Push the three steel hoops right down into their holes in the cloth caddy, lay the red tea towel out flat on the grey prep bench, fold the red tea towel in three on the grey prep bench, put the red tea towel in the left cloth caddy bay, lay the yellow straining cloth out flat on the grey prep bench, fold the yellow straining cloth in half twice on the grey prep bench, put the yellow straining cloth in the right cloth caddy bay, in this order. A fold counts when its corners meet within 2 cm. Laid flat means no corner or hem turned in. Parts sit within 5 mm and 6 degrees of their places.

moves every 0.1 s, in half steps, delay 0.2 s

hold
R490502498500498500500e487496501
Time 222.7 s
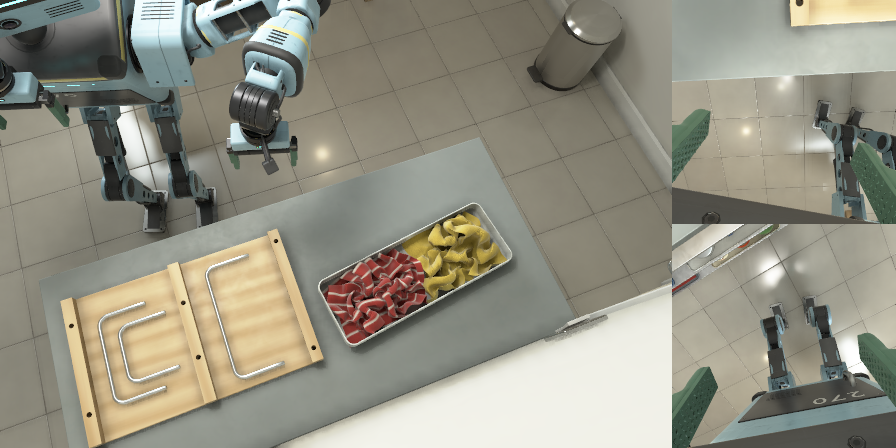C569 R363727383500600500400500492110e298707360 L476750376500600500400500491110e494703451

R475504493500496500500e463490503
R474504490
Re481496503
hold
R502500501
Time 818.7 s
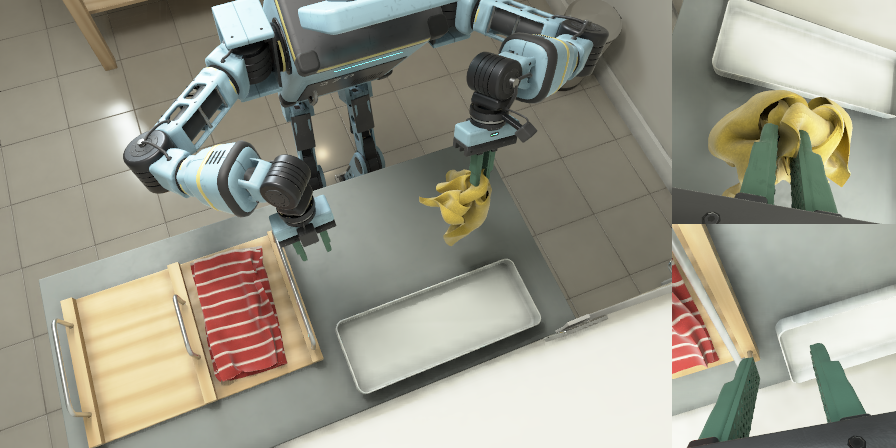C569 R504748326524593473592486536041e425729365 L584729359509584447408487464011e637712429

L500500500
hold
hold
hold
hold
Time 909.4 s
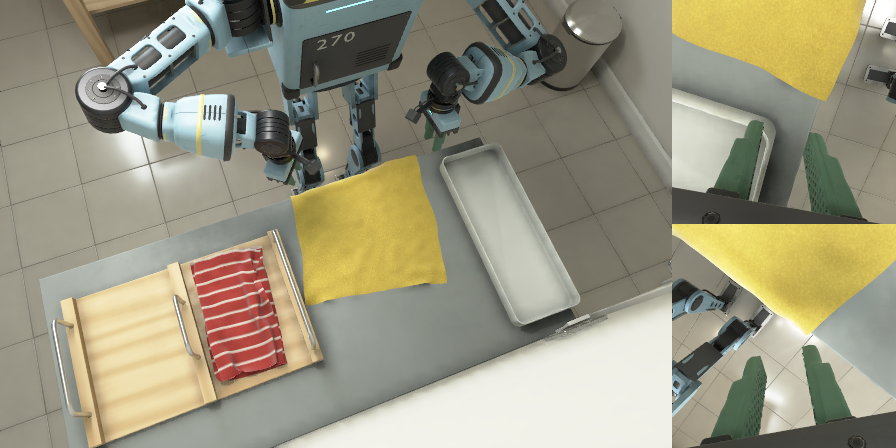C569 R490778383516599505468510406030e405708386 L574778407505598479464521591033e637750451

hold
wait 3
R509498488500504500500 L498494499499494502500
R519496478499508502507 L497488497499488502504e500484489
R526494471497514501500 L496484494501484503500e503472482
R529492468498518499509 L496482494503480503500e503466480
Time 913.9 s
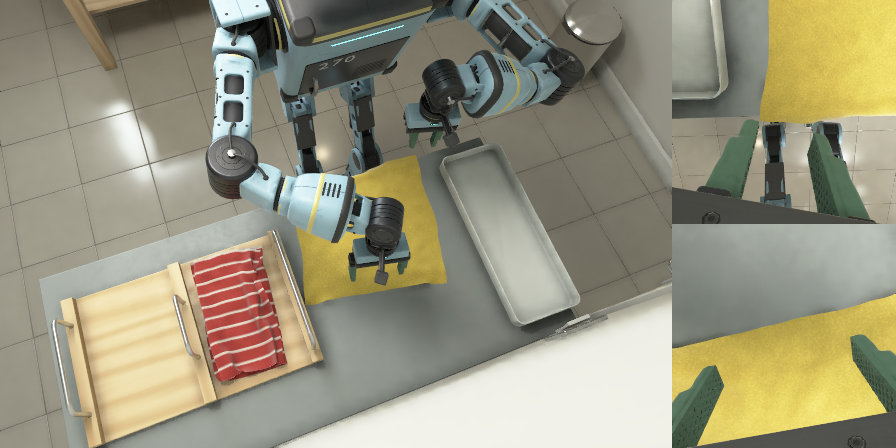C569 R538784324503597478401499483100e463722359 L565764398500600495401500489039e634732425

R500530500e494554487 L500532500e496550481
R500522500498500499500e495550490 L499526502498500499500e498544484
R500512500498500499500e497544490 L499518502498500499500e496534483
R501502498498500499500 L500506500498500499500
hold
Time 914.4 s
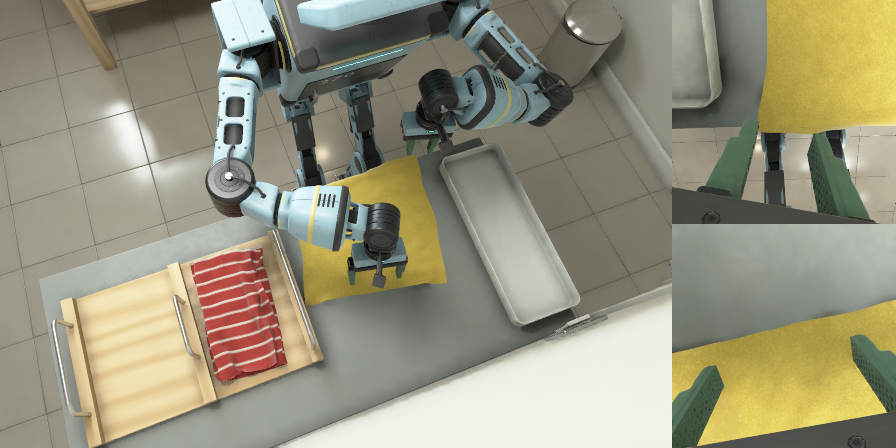C569 R539791324504597476401500483100e462736355 L565772399501600493401500489039e633746420

L500498500
hold
R500504500
R500506500
R504520501
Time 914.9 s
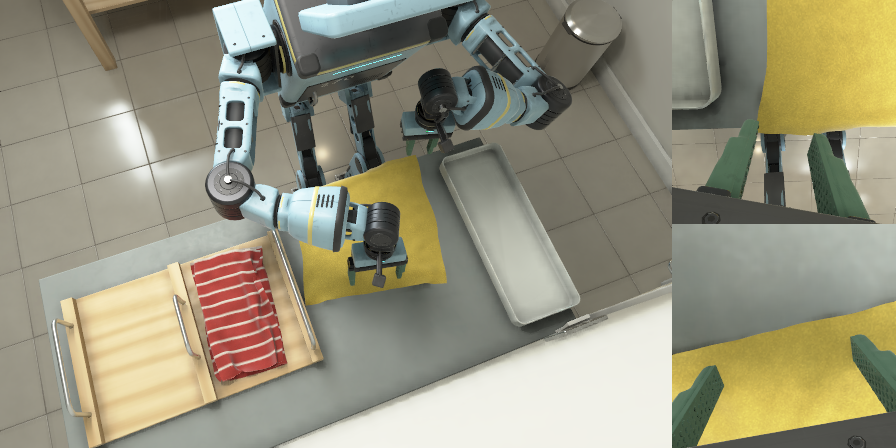C569 R539790324504597476401500483100e461739355 L565772399501600493401500489039e633748419

R506534502502502501500
R504540501
R502538501
R499534502
R500524500
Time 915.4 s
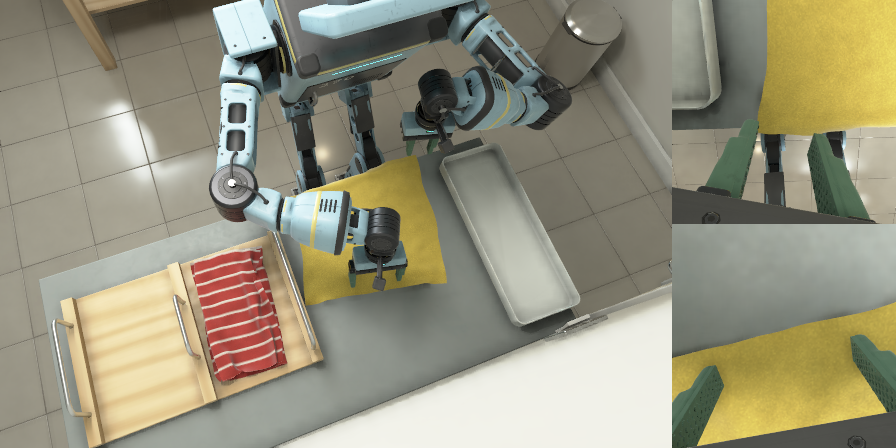C569 R539797324503597476401500484100e462742354 L565773398501600493401500489039e633748419

R500516500
R501512498
hold
hold
R506504496500498500500
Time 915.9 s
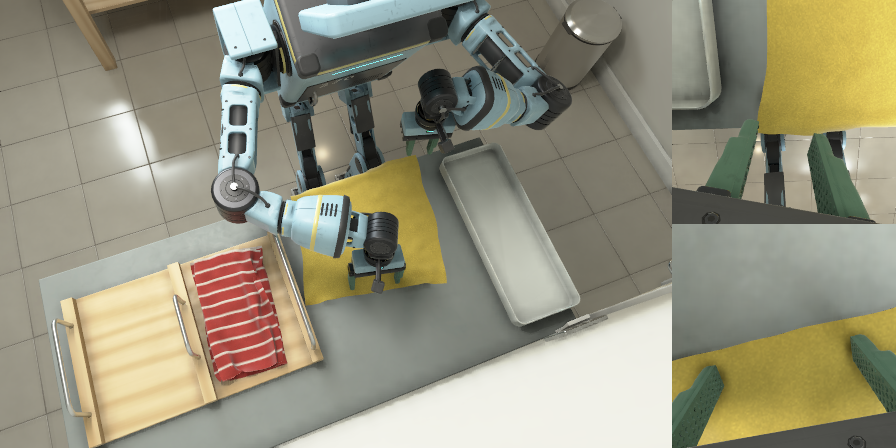C569 R539802324504597476401500484100e462745355 L565773399501600493401501489039e633748419

R512504492500496500500
R520504488500494500500
R525504486500494500500
R529502486500492500500
R530502484500492500500
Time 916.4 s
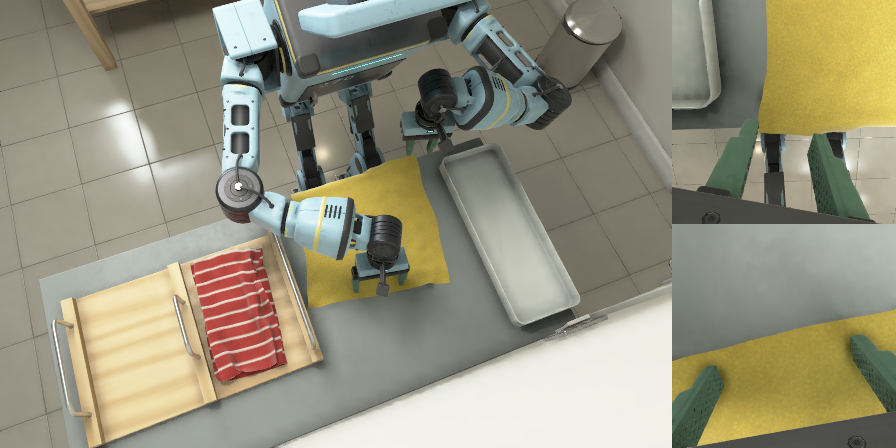C569 R542802322505597476402500481100e465745355 L565773399501600493401501489039e633748419

R529502481500492500500
R529502481498492499500
R528502483498492499500
R527500485500492500500
R527502485500494500500
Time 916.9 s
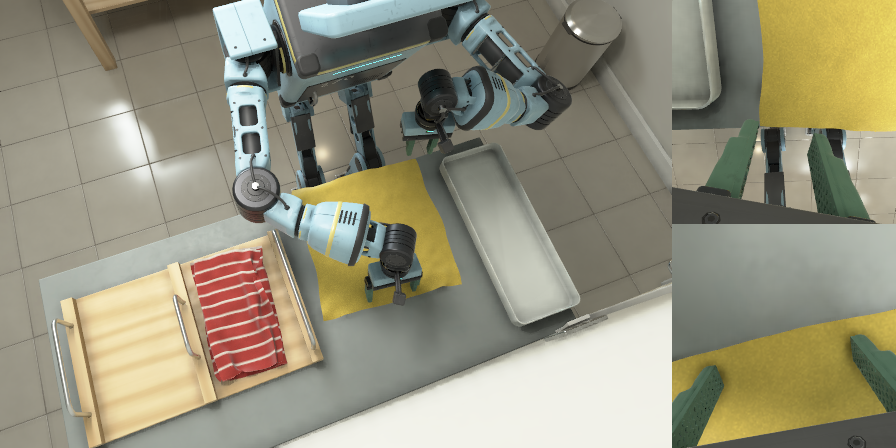C569 R550802318506597477403500474100e473745355 L565773399501600493401501489039e633748419

R529502486500494500500
R529502486500492500500
R527502485498492499500
R521500489498494499500
R514500492500496500500
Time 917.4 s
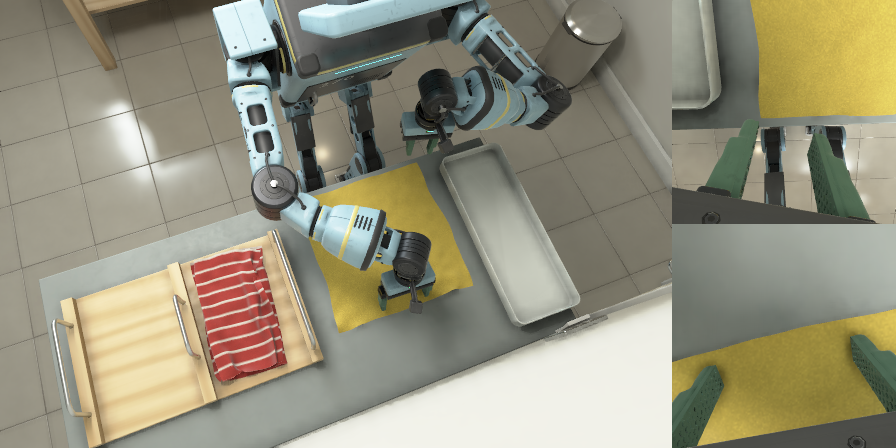C569 R558802314508597478406500467100e482745357 L565773399501600493401501489039e633748419

R507500494
hold
hold
hold
hold
hold
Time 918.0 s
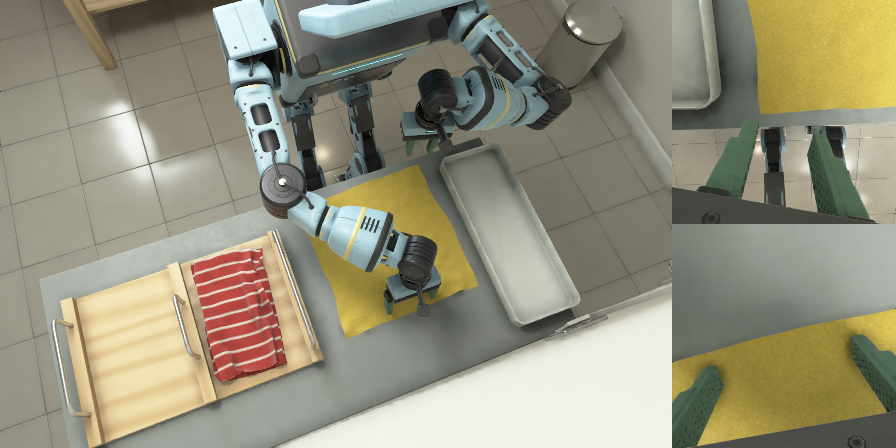C569 R561802312509597478407500464100e486745358 L565773399501600493401500489039e633748419

R498500499
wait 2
L498500499
R500496500 L491504496500498500500
R500488500 L481508493500496500500e489488489
R500474500 L470512488500492500500e484476485
R499466502500500500494 L461514485500490500504e478470481
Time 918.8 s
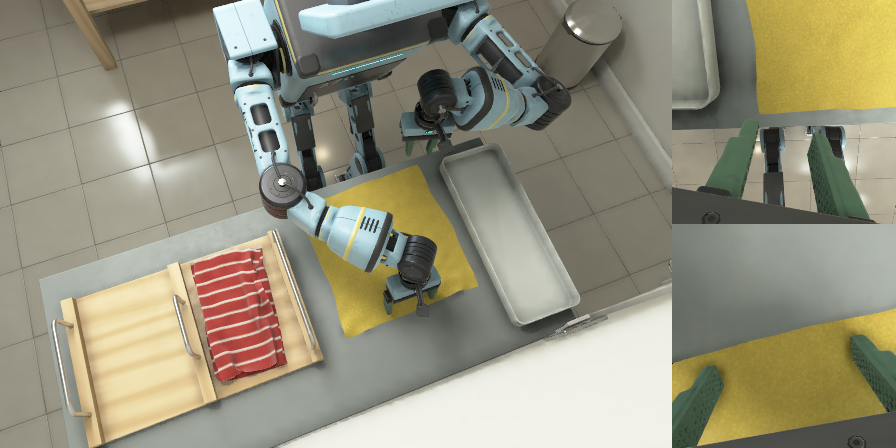C569 R560802312509597478407500464100e486745358 L564773398501600493401500489039e632748418

R500472500 L457516483499490502500e474468479
R501486498502500501485 L457518483499490502500e473468481
R501486496504500501500 L456520485498492499497e469468481
R503480497506500502488 L456520485498492499500e467472481
R501486498506500502500 L456522485499490502500
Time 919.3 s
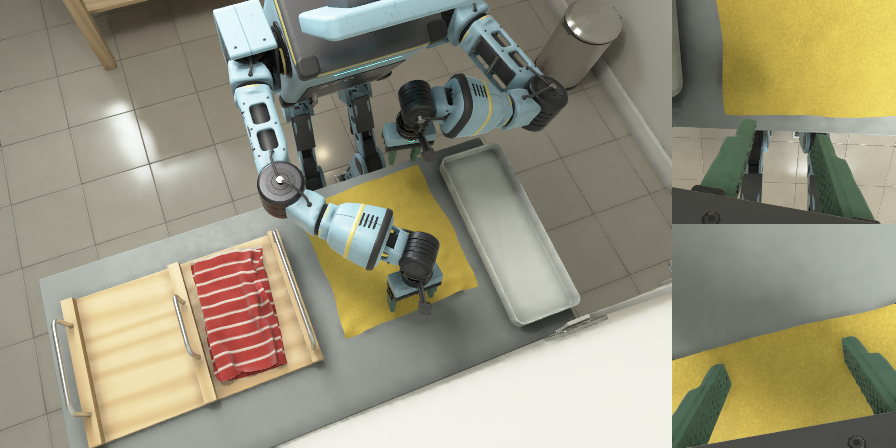C569 R560796312508597478407500464083e486743357 L554777394502600493402500480043e626740413

R501486498506500502489 L459520484499490502500
R501480496504500501500 L459516484499490502500
R501484498506500502488 L459518484500490500500
R501486498506500502500 L456518485498490499500
R501484498506500502495 L458516488498490499504e459500484
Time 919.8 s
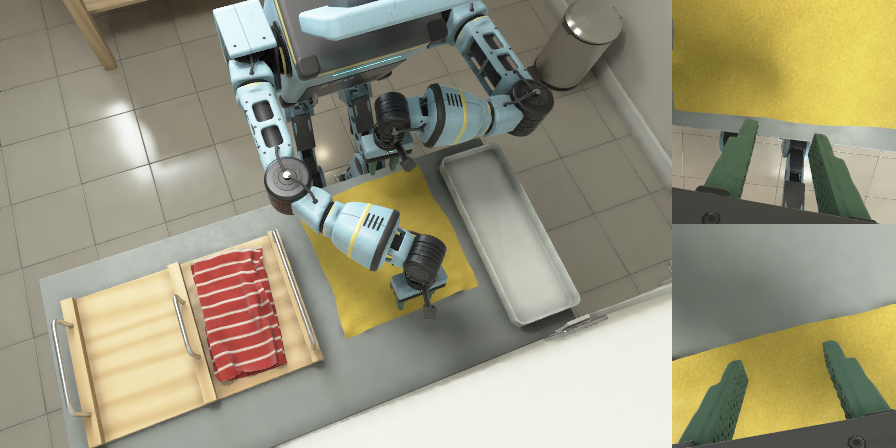C569 R561791311507598483407500464060e490740359 L542782390502600492404500472040e616738408

R501486498 L465514491
R501490498502500501500 L475510492499496502497
R501496498 L488506498499496502500
hold
L500500500
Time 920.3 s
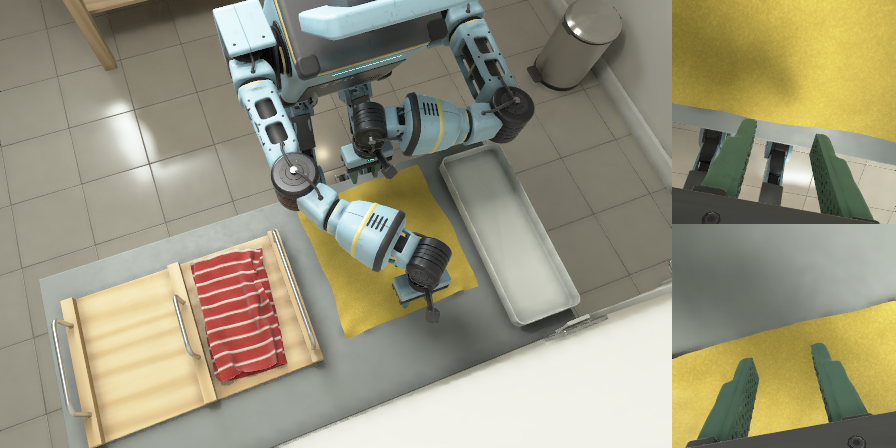C569 R561787311505599487407500464042e494738360 L533786387504600492406501465043e606739404

hold
hold
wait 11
R502514501500500500503 L499516497504500501503
R503530499 L499532497507500503500
R503540499500500500495 L499542497506500502495
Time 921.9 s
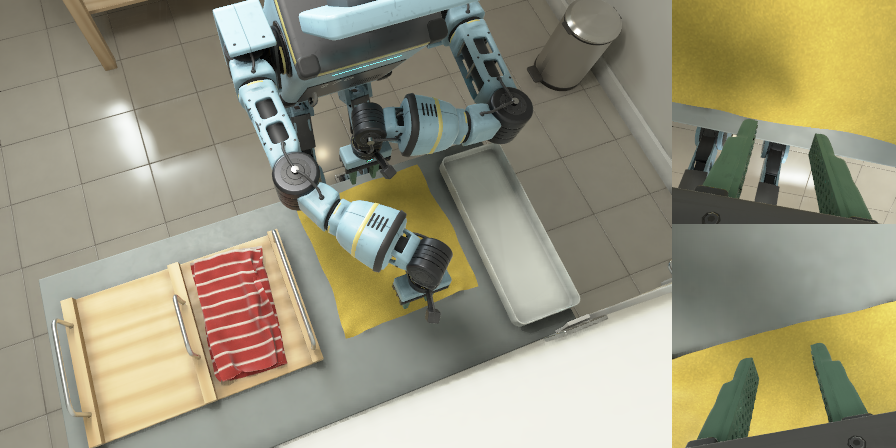C569 R561787310505599487407500464042e494738360 L532787387503600492407500464041e606739404

R503542499 L498544499
R500540500 L497540501
R500534500 L499532502
R500528500 L499526502
R501518498 L500520500
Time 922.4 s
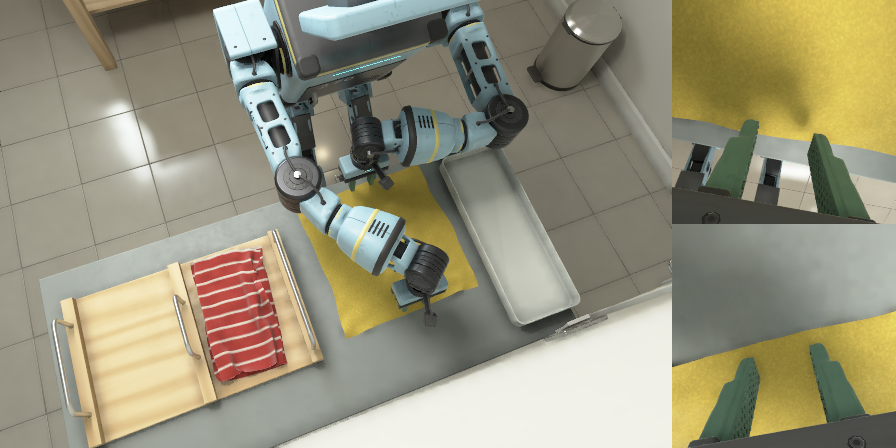C569 R561796310505599487407500464040e494743360 L531796386502600495407500464040e606746404

R500510500 L500512500
R500504500
R500500500
hold
hold
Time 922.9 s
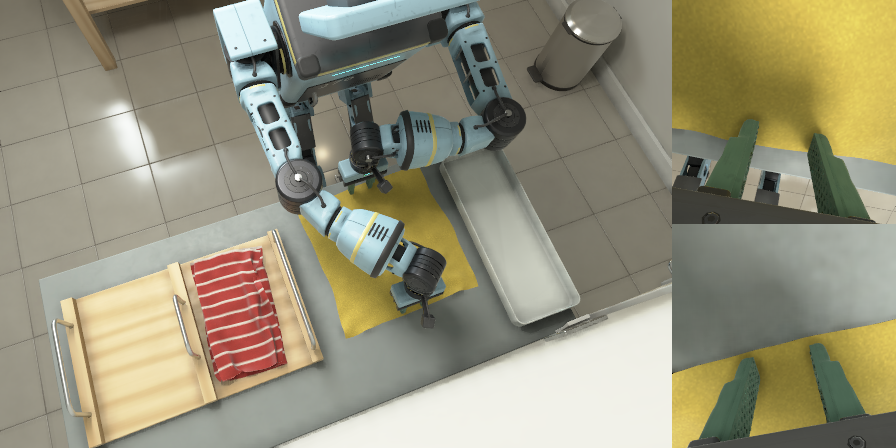C569 R561801310505599487407500464040e495745361 L531802387502600495407500464040e606749404

hold
L500498500
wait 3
R500504500 L501504498
R500508500 L503506499
R500508500 L503508499
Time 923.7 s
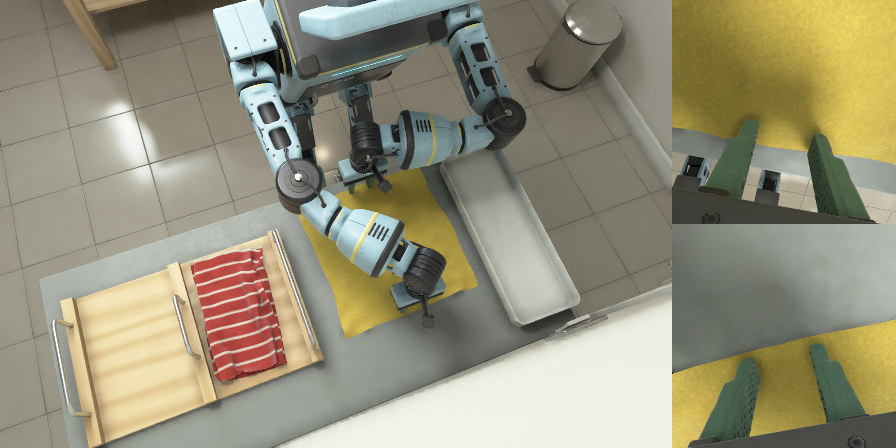C569 R561801310505599487407500464040e495745361 L531801387502600495407500464040e606749404

R501506498 L501506498
R500504500 L500504500
hold
hold
R500502500500500500494 L500502500500500500495
